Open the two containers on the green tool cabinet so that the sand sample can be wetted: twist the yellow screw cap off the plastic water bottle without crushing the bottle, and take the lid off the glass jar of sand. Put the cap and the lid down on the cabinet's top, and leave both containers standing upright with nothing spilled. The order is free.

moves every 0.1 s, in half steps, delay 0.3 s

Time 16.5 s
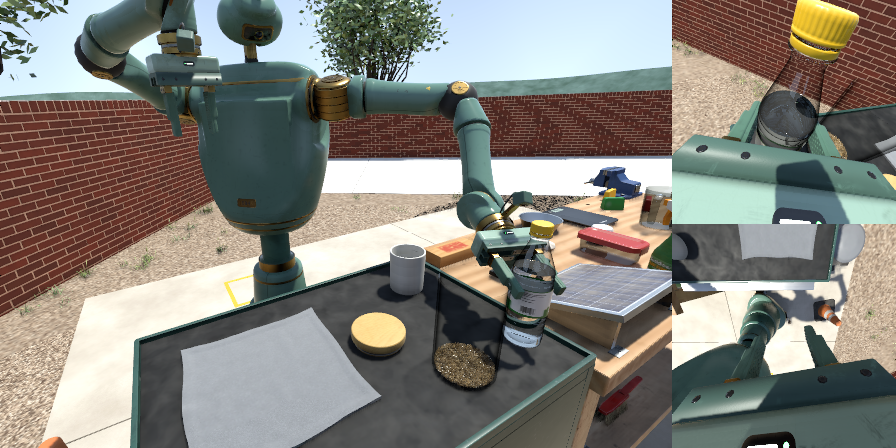C520 R433516410501600500425501434056e373477449 L576578361509535407401500490060e572507464

hold
L498496502
L498496502
hold
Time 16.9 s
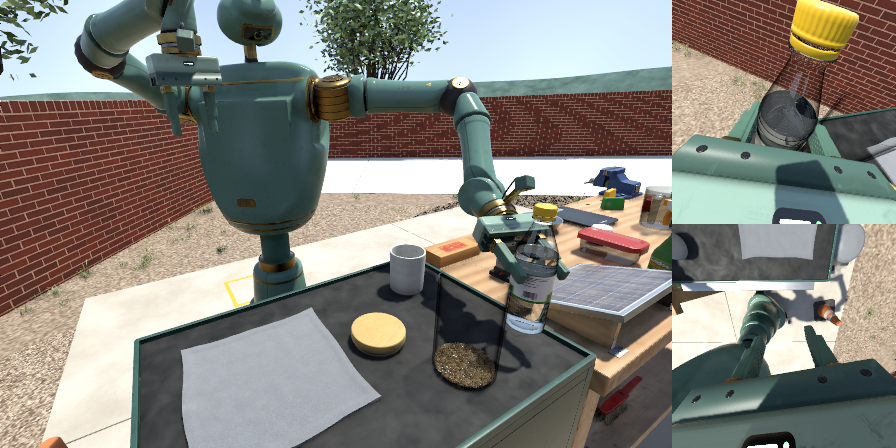C520 R433516410501600500425501434056e373477449 L576573361509535407401500490060e574506468

L494494505
R500502498 L481488516500504500500
R502506496 L465478531500508498500
R503508494 L442468545500512500500
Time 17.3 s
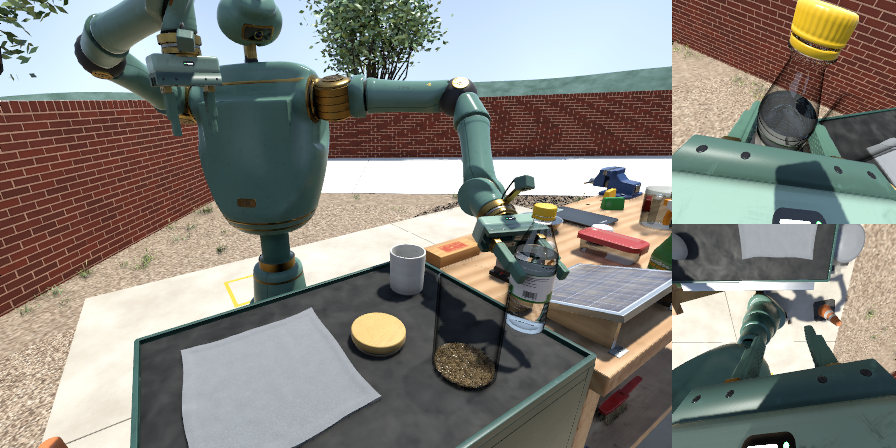C520 R433516410501600500425501434056e373477449 L576573361509534406401500490060e574506468

R505510491 L424464553498514500500
R507514487 L408466549498516500500
R509516483 L399474541500518500500
R508518479 L392482532500518500500
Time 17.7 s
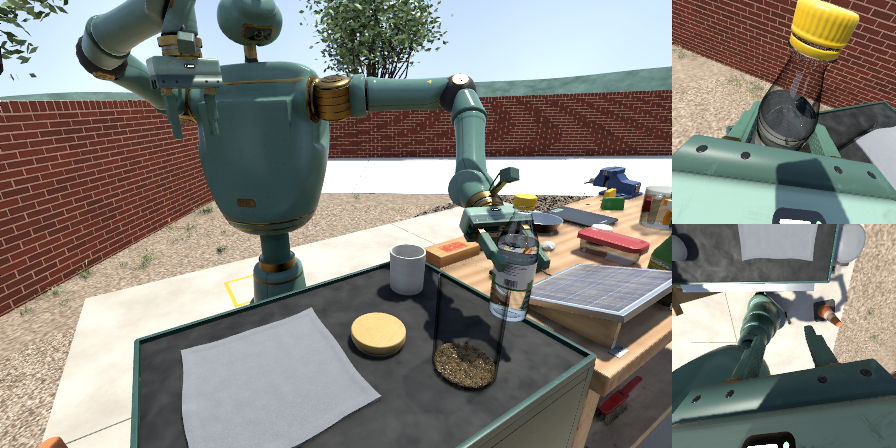C520 R433517409501600500425501434056e374478449 L571570366506535406400500494060e575503475

R510520479500500502500 L390488524498516500500
R512522479 L387494520498516500500
R514522477 L387496518500516500500
R514524475 L387500516500514502500
